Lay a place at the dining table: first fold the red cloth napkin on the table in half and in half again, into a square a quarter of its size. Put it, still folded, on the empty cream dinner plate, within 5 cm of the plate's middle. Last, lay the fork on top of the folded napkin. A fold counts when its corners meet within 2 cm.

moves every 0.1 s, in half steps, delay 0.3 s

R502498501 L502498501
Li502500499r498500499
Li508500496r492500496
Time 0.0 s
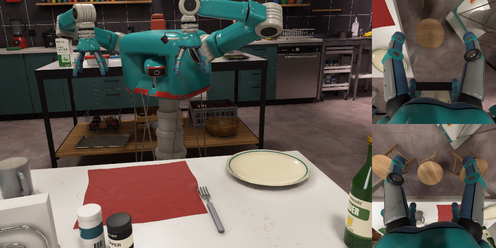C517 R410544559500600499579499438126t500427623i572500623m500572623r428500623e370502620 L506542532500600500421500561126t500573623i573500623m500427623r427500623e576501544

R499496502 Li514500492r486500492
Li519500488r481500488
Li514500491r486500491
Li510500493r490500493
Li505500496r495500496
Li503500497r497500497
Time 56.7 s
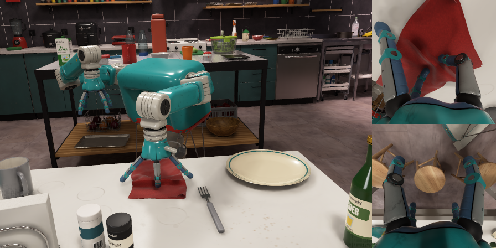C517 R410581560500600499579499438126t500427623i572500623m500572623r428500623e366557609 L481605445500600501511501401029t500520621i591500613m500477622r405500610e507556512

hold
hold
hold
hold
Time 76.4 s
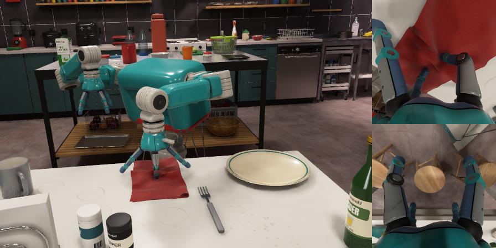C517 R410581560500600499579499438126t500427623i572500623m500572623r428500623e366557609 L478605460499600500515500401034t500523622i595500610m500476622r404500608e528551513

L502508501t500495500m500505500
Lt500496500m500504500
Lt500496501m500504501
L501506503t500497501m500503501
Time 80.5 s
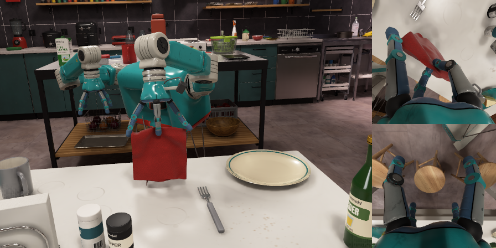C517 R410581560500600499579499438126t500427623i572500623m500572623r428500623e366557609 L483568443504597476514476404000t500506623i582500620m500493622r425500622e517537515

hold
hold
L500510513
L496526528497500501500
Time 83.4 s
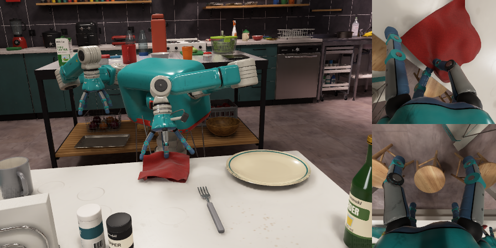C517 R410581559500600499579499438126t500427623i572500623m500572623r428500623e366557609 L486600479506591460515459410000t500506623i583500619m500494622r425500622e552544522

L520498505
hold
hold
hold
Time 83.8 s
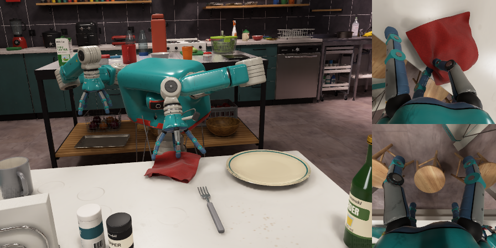C517 R410581559500600499579499438126t500427623i572500623m500572623r428500623e366557609 L495601481509588454516453413000t500506623i583500619m500494622r425500622e559543526

hold
L505492517508502503500
L511486536516504503500
L516482550521504505500
L518480559526504505500
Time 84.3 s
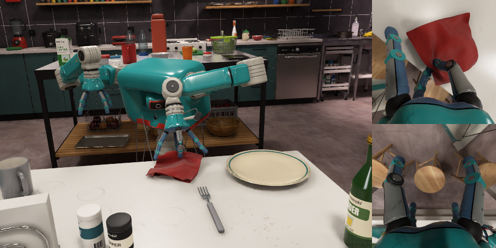C517 R410581559500600499579499438126t500427623i572500623m500572623r428500623e366557609 L495601481509588454516453413000t500506623i583500619m500494622r425500622e559543526

L516478565528506504500
L514474564528506505500
L509476558526504505500
L506480549522504503500
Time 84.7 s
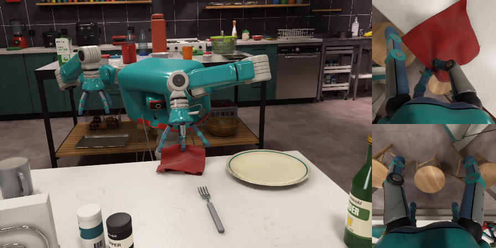C517 R410581560500600499579500438126t500427623i572500623m500572623r428500623e366557609 L498598491505595468515467407000t500506623i583500619m500494622r425500622e564542531

L505484540518504502500
L504486531515502501500
L502490518
L502496505502500501500
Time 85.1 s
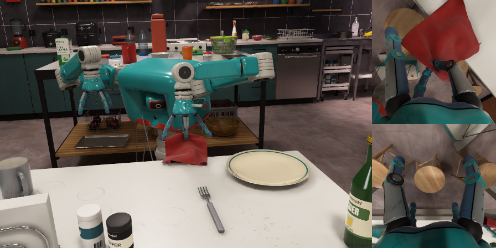C517 R410581559500600499579499438126t500427623i572500623m500572623r428500623e366557609 L500594504501599486512486402000t500506623i583500619m500494622r425500622e568541535

hold
hold
hold
hold
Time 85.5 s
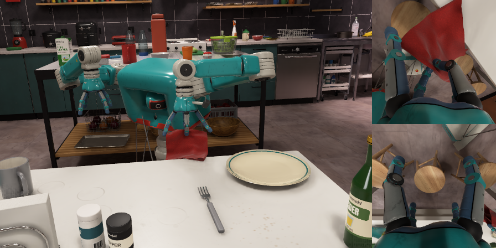C517 R410581559500600499579499438126t500427623i572500623m500572623r428500623e366557609 L501592508501600493511493401000t500506623i583500619m500494622r425500622e569540536

hold
hold
hold
hold
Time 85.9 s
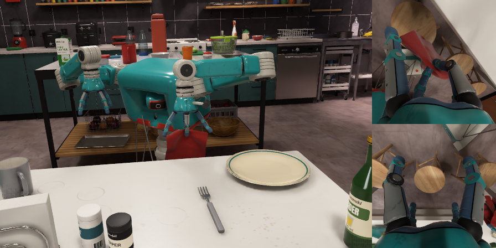C517 R410581559500600499579499438126t500427623i572500623m500572623r428500623e366557609 L501592508501600493512493401000t500506623i583500619m500494622r425500622e569540536

hold
hold
hold
hold
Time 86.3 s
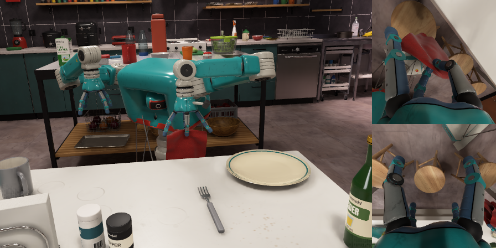C517 R410581559500600499579499438126t500427623i572500623m500572623r428500623e366557609 L501592508501600493512493401000t500506623i583500619m500494622r425500622e569540536

hold
hold
hold
hold
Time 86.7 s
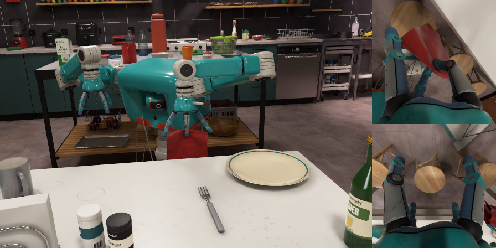C517 R410581559500600499579499438126t500427623i572500623m500572623r428500623e366557609 L501592508501600493512493401000t500506623i583500619m500494622r425500622e569540536

hold
hold
hold
hold
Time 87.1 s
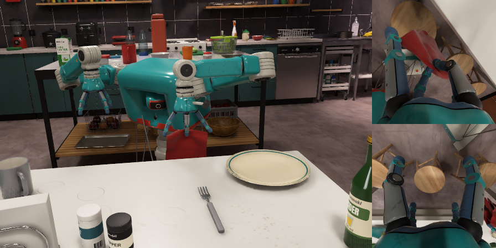C517 R410581559500600499579499438126t500427623i572500623m500572623r428500623e366557609 L501592508501600493512493401000t500506623i583500619m500494622r425500622e569540536

hold
hold
hold
hold
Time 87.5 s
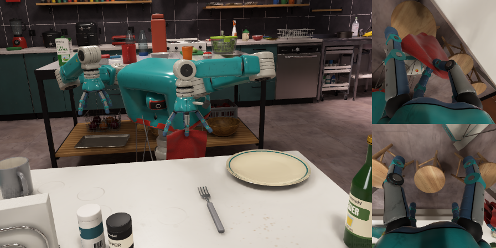C517 R410581559500600499579499438126t500427623i572500623m500572623r428500623e366557609 L501592508501600493512493401000t500506623i583500619m500494622r425500622e569540536

hold
hold
hold
hold
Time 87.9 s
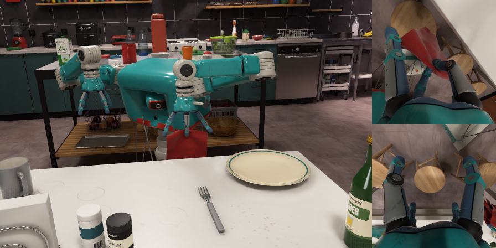C517 R410581559500600499579499438126t500427623i572500623m500572623r428500623e366557609 L501592508501600493512493401000t500506623i583500619m500494622r425500622e569540536

hold
hold
hold
hold
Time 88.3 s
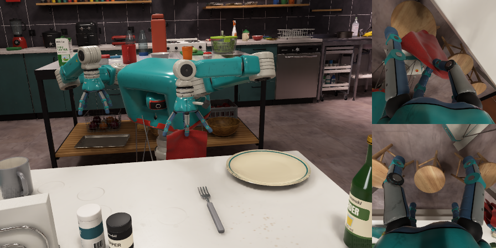C517 R410581559500600499579499438126t500427623i572500623m500572623r428500623e366557609 L501592508501600493512493401000t500506623i583500619m500494622r425500622e569540536

hold
hold
hold
hold
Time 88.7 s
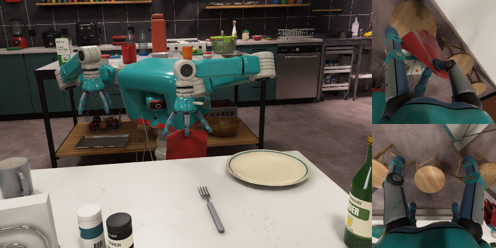C517 R410581559500600499579499438126t500427623i572500623m500572623r428500623e366557609 L501592508501600493512493401000t500506623i583500619m500494622r425500622e569540536

hold
hold
hold
hold
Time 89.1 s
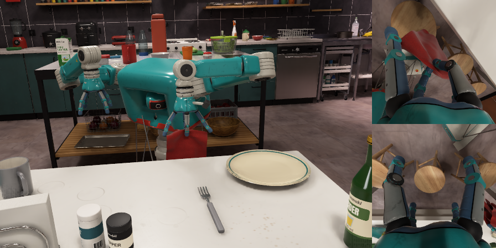C517 R410581559500600499579499438126t500427623i572500623m500572623r428500623e366557609 L501592508501600493512493401000t500506623i583500619m500494622r425500622e569540536

hold
hold
hold
hold
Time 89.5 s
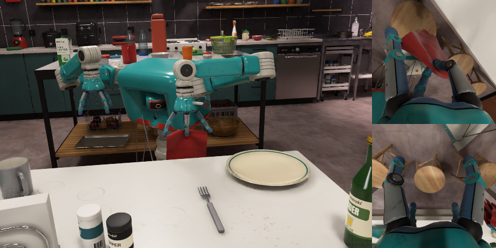C517 R410581559500600499579499438126t500427623i572500623m500572623r428500623e366557609 L501592508501600493512493401000t500506623i583500619m500494622r425500622e569540536

hold
L502502482504500501500
L505506461508498501500
L505510449512498502500
L505510444512498502500
L506510441512498502500
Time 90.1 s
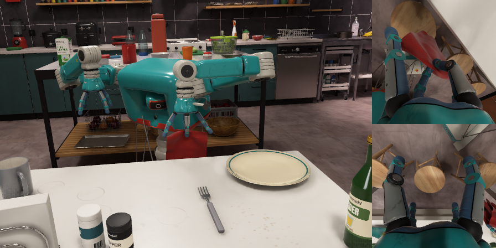C517 R410581560500600499579499438126t500427623i572500623m500572623r428500623e366557609 L501593505500600495512495401000t500506623i583500619m500494622r425500622e569540535

L506512441513498500500
L506512441513496500500
L505512443514496503500e466504476
L503512442514498503500
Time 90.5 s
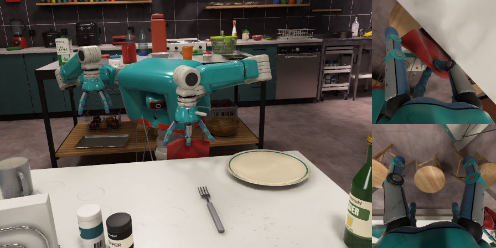C517 R410581560500600499579499438126t500427623i572500623m500572623r428500623e366557609 L502596493499600505514505401000t500506623i583500619m500493622r425500622e564542531

L501510441512500502500
L503510442510498501500
L504508440508498503500
L503504442
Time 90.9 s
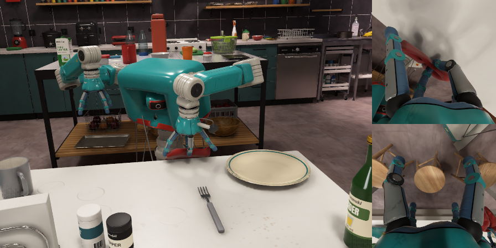C517 R410581560500600499579499438126t500427623i572500623m500572623r428500623e366557609 L503600478498599517516517403000t500505623i583500619m500493622r425500622e553544522

L503502442502500501500
L503500442
L504498446
L504498457
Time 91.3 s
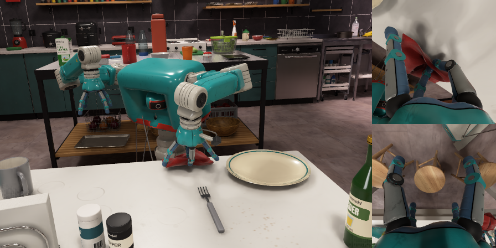C517 R410581560500600499579499438126t500427623i572500623m500572623r428500623e366557609 L503602464496598521516522404000t500505623i583500619m500493622r425500622e541548516

L502498469
L501496484
hold
L502496501
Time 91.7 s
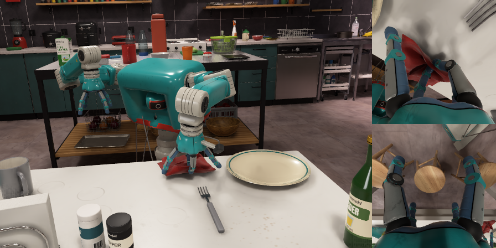C517 R410581559500600499579499438126t500427623i572500623m500572623r428500623e366557609 L504602455497598521516522404000t500505623i583500619m500493622r425500622e530551513

hold
Lt500469471i503500498m500540457r499500500
Lt500478481i504500497m500531471r494500497
Lt500499494i509500493m500507492r486500492
Lt500515500i508500494m500487500r485500491
Lt500517501i513500489m500482501
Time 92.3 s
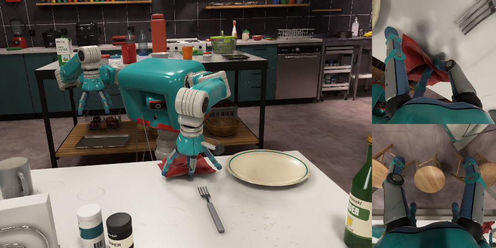C517 R410581559500600499579499438126t500427623i572500623m500572623r428500623e366557609 L504602453497598521516521404000t500505623i583500619m500493623r424500622e526552512

Lt500516502i511500491m500481503r492500494
Lt500506501m500490502r495500496
Lm500497501r496500496
Li502500498r497500497
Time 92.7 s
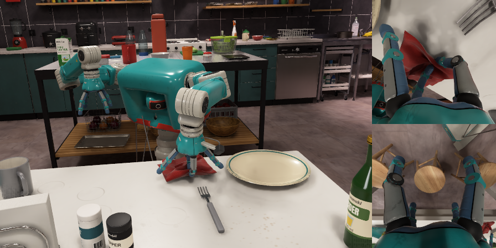C517 R410581559500600499579499438126t500427623i572500623m500572623r428500623e366557609 L504602453497598521516521404017t500517622i589500615m500486621r410500614e526552512

Lt500499500m500502500
L501496498497500501500t500494498i499500501m500508497r498500499
L502490488492500499500t500490496i496500503m500513495r501500501
L503480480484498497500t500501501i502500498m500499501r497500497
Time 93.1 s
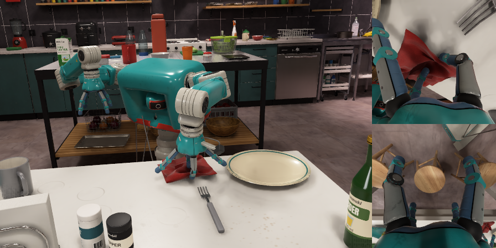C517 R410581559500600499579499438126t500427623i572500623m500572623r428500623e366557609 L504602453497598521516521404033t500523623i596500609m500477623r407500611e526552512

L499466478480498497500t500505502i502500498
L497452484480500497500
L489440496482500498500m500496501r497500497
L481434506484500497500r498500498
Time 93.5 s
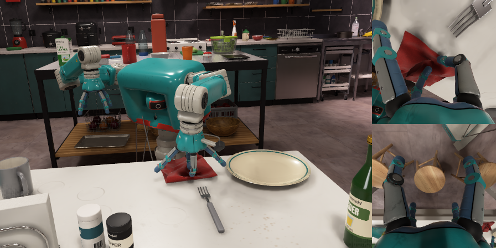C517 R410581559500600499579499438126t500427623i572500623m500572623r428500623e366557609 L504599450498599513517513402022t500519622i594500610m500483622r406500610e526551512

L471436515486500497500
L462442523488500498500
L464452524492500499500
L469462521494500500500r498500498
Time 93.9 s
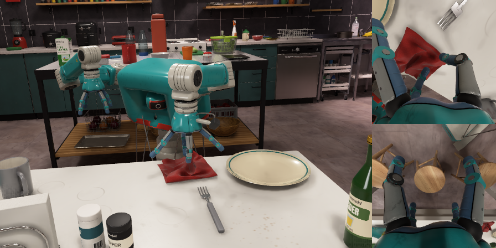C517 R410581560500600499579500438126t500427623i572500623m500572623r428500623e366557609 L501587449500600500517499401032t500523623i596500609m500477623r406500611e530544514

L481476512496500499500
hold
Lr498500498
hold
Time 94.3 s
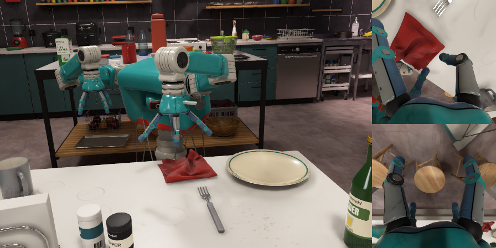C517 R410581560500600499579499438126t500427623i572500623m500572623r428500623e366557609 L493577453501600493517493402032t500523623i596500609m500477623r407500612e532539516

L505500504500498500500t500504500m500496500r496500496
L524514515503488499500t500510500m500490500
L546528527508476496500
L556534532508470494500
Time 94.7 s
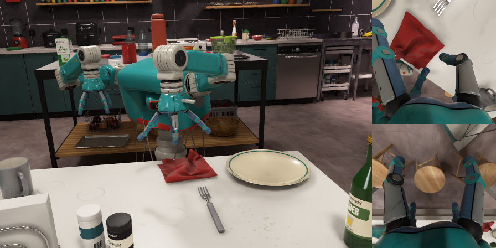C517 R410581560500600499579499438126t500427623i572500623m500572623r428500623e366557609 L493577454502600493518493402034t500524623i596500609m500476623r408500613e532539516

L558534533508470494500
L556534532508470494500
L553538531508472494500
L541544523506478496500
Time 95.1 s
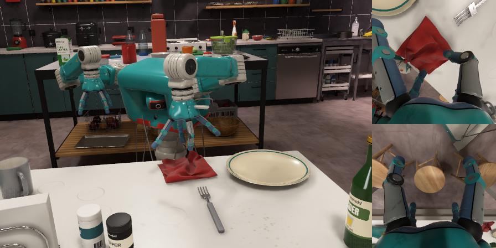C517 R410581559500600499579499438126t500427623i572500623m500572623r428500623e366557609 L503584459505600498534496406051t500532623i596500609m500468623r408500612e540540518

L527548514505486498500e520506509
L512546508
L503538503
L502534501
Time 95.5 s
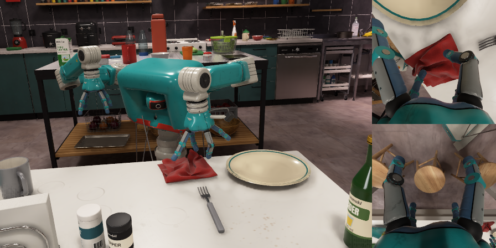C517 R410581560500600499579499438126t500427623i572500623m500572623r428500623e366557609 L513594465509600505552500414052t500533623i596500609m500467623r408500612e550542521

L500526500
L499512502
hold
hold
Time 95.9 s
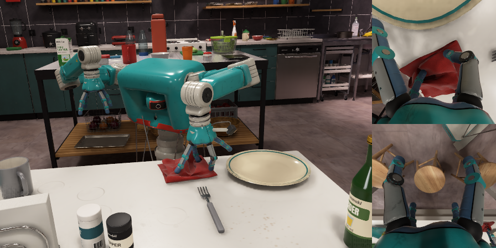C517 R410581559500600499579499438126t500427623i572500623m500572623r428500623e366557609 L514603466509599506552500415052t500533623i596500609m500467623r408500612e551544522

L502498501
L502500501
L502504501
L501506503
L501506503
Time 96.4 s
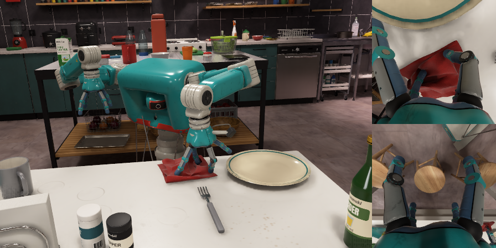C517 R410581559500600499579499438126t500427623i572500623m500572623r428500623e366557609 L514604466509599506552500415052t500533623i596500609m500467623r408500612e551545521

hold
L502504501500500500500
hold
hold
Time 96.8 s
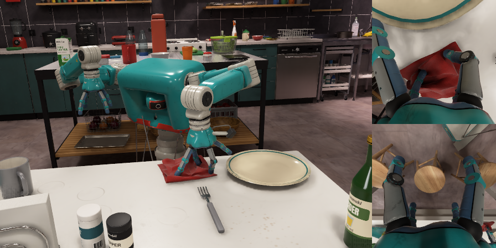C517 R410581560500600499579499438126t500427623i572500623m500572623r428500623e366557609 L514605466509599505552500415052t500533623i596500609m500468623r408500612e551545521

L495506502500508500500
L482506504499520502500
L468506506499530504500
L464506506499534504500
L465506509501536504500m500498501
L468508512501536504500m500497501
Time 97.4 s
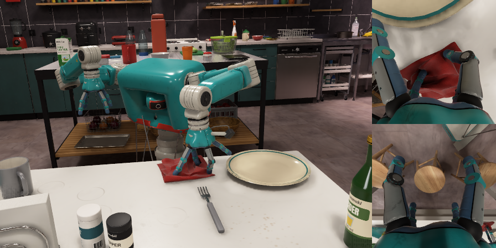C517 R410581560500600499579499438126t500427623i572500623m500572623r428500623e366558609 L512605466508600504546500411050t500533623i596500609m500469623r408500612e551545521

L473508512501534504500
L480508510501534503500m500496501
L484508509502536501500
L485506512502536501500
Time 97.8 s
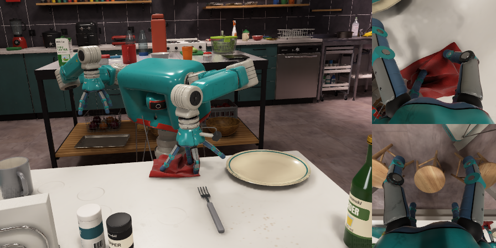C517 R410581560500600499579499438126t500427623i572500623m500572623r428500623e366558609 L505605467506600501522500402050t500532623i596500609m500469623r408500612e550545521

L487506514502536501500m500495501
L487506512502536501500
L487506512502536501500
L488508515502536501500t500501500
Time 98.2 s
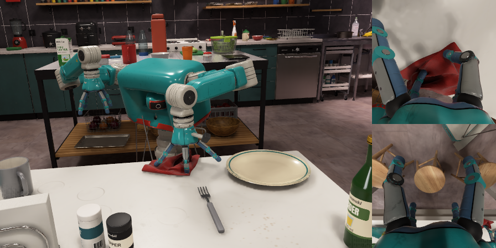C517 R410581560500600499579499438126t500427623i572500623m500572623r428500623e366558609 L501605469504600500496500400050t500532623i596500609m500469623r408500612e549545520

L488506515504536501500
L488506515504536501500t500502501m500496502
L488506515502536501500
L488506515502536501500t500498500m500503500
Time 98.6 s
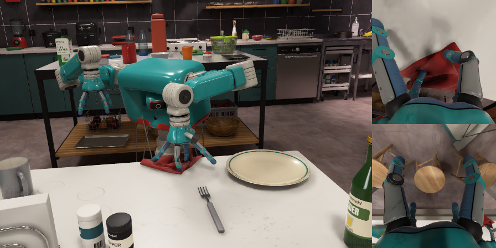C517 R410581560500600499579499438126t500427623i572500623m500572623r428500623e366558609 L498605472504600499470500405051t500532623i596500609m500467623r408500612e550545520

L488508515502536501500t500493498i497500503m500510497r498500498
L488508515502536501500t500492498i495500504m500512497r502500501
L488504515502536501500t500496500i495500504m500507499r503500502
L488504515502536501500i495500504m500502500
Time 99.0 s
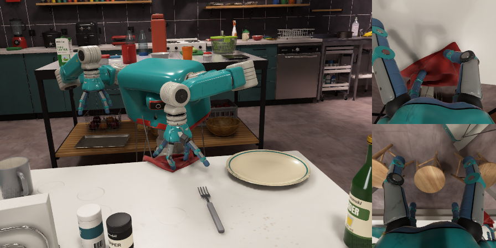C517 R410581560500600499579499438126t500427623i572500623m500572623r428500623e366558609 L495605474502600499446501416052t500532623i596500609m500467623r408500612e550545520

L487504514502536501500i495500504m500499501r498500499
L487504512502536501500r496500497
L489506513502536501500i499500501m500498502r494500496
L488506515502536501500i502500498r495500496
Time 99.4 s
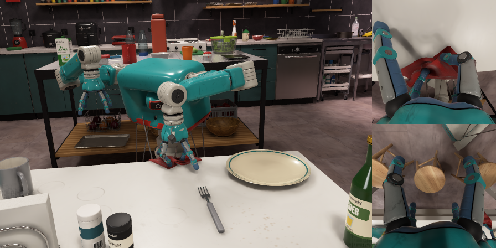C517 R410581560500600499579499438126t500427623i572500623m500572623r428500623e366557609 L492605478501600500423501436034t500524621i590500613m500477621r414500617e549546520

L490506511502528501500t500503502i504500497r495500496
L495508507502514501500i504500496
L499508504i505500496m500498501
Lt500502501r499500499
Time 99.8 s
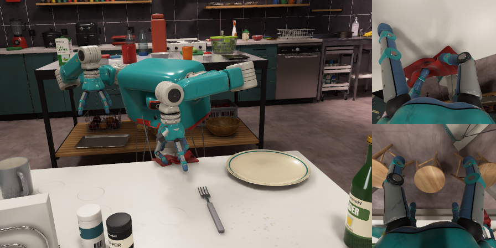C517 R410581560500600499579499438126t500427623i572500623m500572623r428500623e366557609 L489605480500600500409500458034t500524621i589500615m500476621r409500613e549546520

L501506503i504500497r498500498
Lr499500499
L501506496i502500498
L501506484
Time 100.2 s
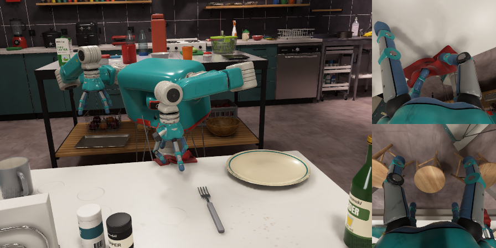C517 R410581560500600499579499438126t500427623i572500623m500572623r428500623e366558609 L489605480500600500408500461034t500524622i592500613m500476622r407500611e549546520

L505506468
L507506456
L509506450
L510506448i499500500
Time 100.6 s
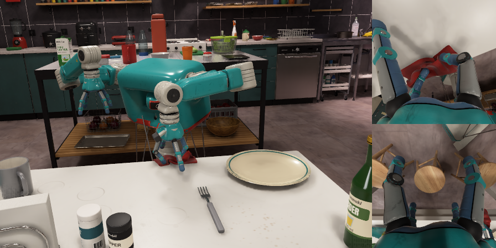C517 R410581560500600499579499438126t500427623i572500623m500572623r428500623e366558609 L489605479500600500408500461035t500524622i594500610m500476622r406500611e548546519

L508508448
L508508448
L510508448i501500500
L509508450i502500499
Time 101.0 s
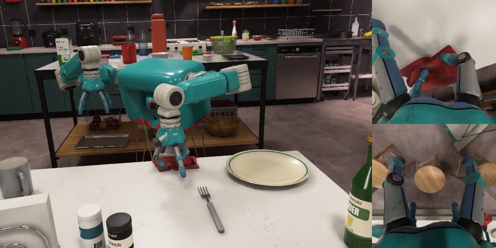C517 R410581560500600499579499438126t500427623i572500623m500572623r428500623e366558609 L490605469500600501408500461035t500524622i594500610m500476622r406500610e543548517

L507508456i500500501
L506508464i499500500
L506508477
L506508489i500500499
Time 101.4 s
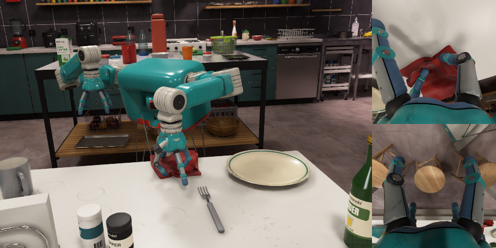C517 R410581560500600499579499438126t500427623i572500623m500572623r428500623e366557609 L491605456500600501408500461035t500524622i596500609m500476622r406500610e533551514

Li501500500
hold
hold
L503508503500492500500t500503501m500497501
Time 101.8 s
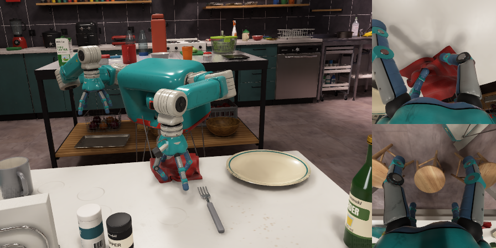C517 R410581560500600499579499438126t500427623i572500623m500572623r428500623e366558609 L492605452500600500408500461034t500524622i594500610m500476622r406500610e531552513

L504508512500478500500t500506502i500500499m500494502r499500499
L504508518501468498500t500509502i501500499m500490502r498500498
L505508521501464498500t500509501i502500498m500489502
L506508519501462498500t500508501m500489502
